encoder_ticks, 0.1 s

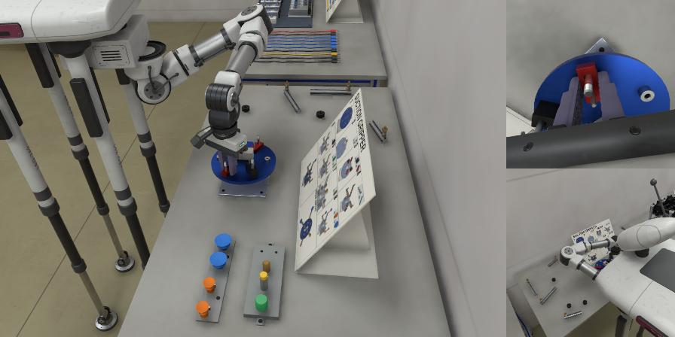R joints -23 110 84 132 71 80 -162, 482 -248 95, 0 0 -100, -80 59 0, 20. Torso joints 607. Base. Camera 607 -1133 820, -5 77 -63, 100 2 -5
1782,3303,3008,3552,2855,2964,208,20,607,0,0,2048

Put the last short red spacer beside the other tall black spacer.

1782,3303,3008,3551,2855,2964,208,36,607,0,0,2048
